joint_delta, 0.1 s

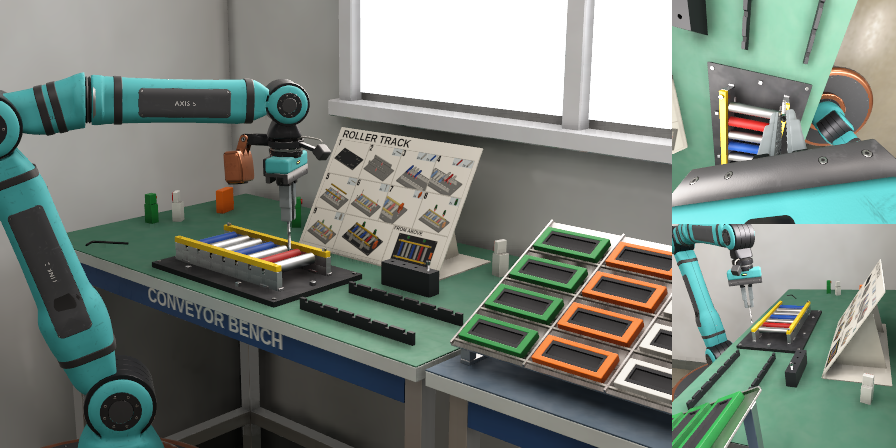R joints 15 -24 117 0 86 -147, 399 -91 993, 1 -1 -100, -74 -67 0, 9. Base. Camera -496 -1936 1508, 46 85 -25, 88 -48 -1

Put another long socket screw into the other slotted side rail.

R467478535502492392492
